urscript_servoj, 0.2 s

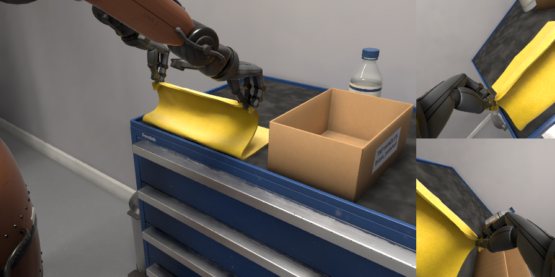R joints -27 63 -3 72 -8 2 -11, 631 175 1004, 23 17 -96, 75 60 29, 0, tips 10 30 105, 14 41 105, 3 43 106, -11 38 102. L joints -41 38 -73 125 135 3 -108, 437 367 1005, 1 1 -100, -71 -71 -1, 0, tips 13 -31 105, 18 -42 106, 4 -41 106, -11 -38 103. Torso joints 153. Camera 502 -615 1293, 5 90 -43, 100 -6 -2
servoj([-0.4747, 1.1043, -0.0515, 1.2538, -0.1394, 0.0280, -0.2005]) # right
rq_move(255) # right
set_thumb([0.010, 0.030, 0.105]) # right
set_index([0.014, 0.041, 0.105]) # right
set_middle([0.003, 0.043, 0.106]) # right
set_ring([-0.011, 0.038, 0.102]) # right
servoj([-0.7110, 0.6562, -1.2804, 2.1823, 2.3590, 0.0489, -1.8851]) # left
rq_move(255) # left
set_thumb([0.013, -0.031, 0.105]) # left
set_index([0.018, -0.042, 0.106]) # left
set_middle([0.004, -0.041, 0.106]) # left
set_ring([-0.011, -0.038, 0.103]) # left
set_torso([0.153])

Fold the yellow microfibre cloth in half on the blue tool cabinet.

servoj([-0.4772, 1.2458, -0.0639, 1.1051, -0.1261, -0.0375, -0.1856]) # right
set_thumb([0.014, 0.051, 0.097]) # right
set_index([0.016, 0.031, 0.101]) # right
set_middle([0.004, 0.036, 0.103]) # right
servoj([-0.5197, 0.7214, -1.1552, 2.0714, 2.3407, 0.0879, -1.8620]) # left
set_thumb([0.014, -0.052, 0.097]) # left
set_index([0.017, -0.032, 0.101]) # left
set_middle([0.004, -0.034, 0.103]) # left
